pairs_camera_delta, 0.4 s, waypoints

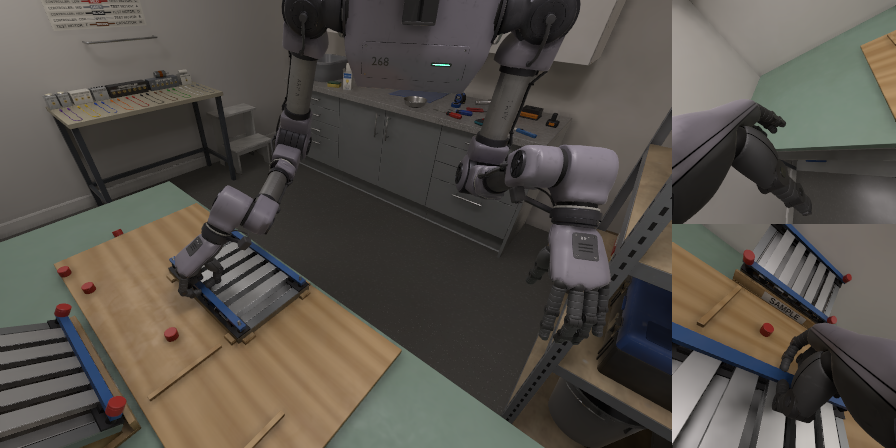R -315 158 765, -5 81 58, -80 32 -51, 5, tips 16 31 108, 22 57 110, 5 45 63, -12 43 56, -28 40 51. L 341 133 538, -2 80 60, 20 -58 79, 96, tips 15 12 123, 26 -105 124, 5 -106 125, -16 -106 122, -40 -102 103. Base. Camera 634, 2 -80 -60

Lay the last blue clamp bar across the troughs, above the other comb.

R: position x=-1 y=+1 z=+0 rotation rx=-0.5 ry=+0.3 rz=-0.4 grip=-5 thumb thumb_x=+2 thumb_y=+8 thumb_z=-3 index index_x=-1 index_y=-9 index_z=-6 middle middle_x=+0 middle_y=-1 middle_z=+1 ring ring_x=+0 ring_y=+0 ring_z=+0 little little_x=+0 little_y=+0 little_z=+0 | L: position x=+0 y=+0 z=+0 thumb thumb_x=+0 thumb_y=+0 thumb_z=+0 | base forward=+0 left=+0 turn_left=+0.0
